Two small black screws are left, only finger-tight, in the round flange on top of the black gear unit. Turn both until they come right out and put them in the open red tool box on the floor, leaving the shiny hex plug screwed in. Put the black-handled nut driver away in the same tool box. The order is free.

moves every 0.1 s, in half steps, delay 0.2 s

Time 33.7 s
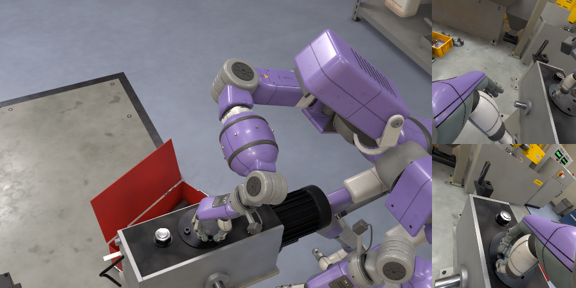C544 R504757439500600501406500533011t515534623i523561624m506561623r490540561e515698504 L551748411462566564568473568096t515512623i521394624m504394625r487393622e648746371

R501502498500584500500t501499501i500499501m500501501r500501499
R503502497500586500500t500499500i500503500m500501500r500501501e526514441
R502500499500584500500t500497501i501504500m500501500r500499506e533494443
R502500499500578500500i501505500r500499506e536486450
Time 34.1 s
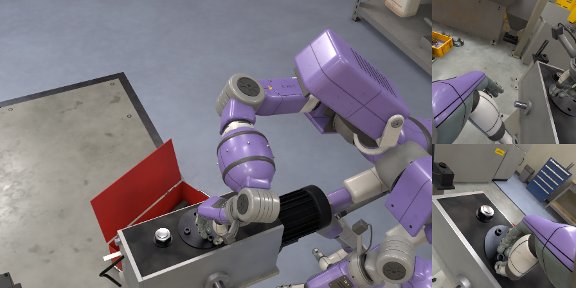C544 R504757439501600500433500574016t515531624i523561625m506564625r490541560e518701495 L551748411462567564568473568096t515512623i521394624m504394625r487393622e648745371

R501498498499550502500i501504500
R498498499500518500500t500499500i500501500
R498500499
hold
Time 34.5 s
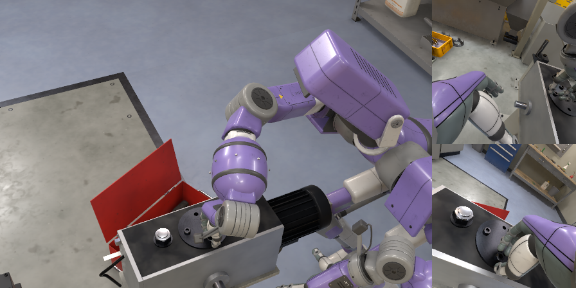C544 R504757439500600500472500596022t515529625i524566625m506565625r490540566e524700486 L551748411462567564568473568096t515512623i521394624m504394625r487393622e648745371

Rt500504500i500498500m500498500
R499502502t500505500i500495500m500496500
R499504502t500505500m500496500
Rt500505500i500495500m500496500
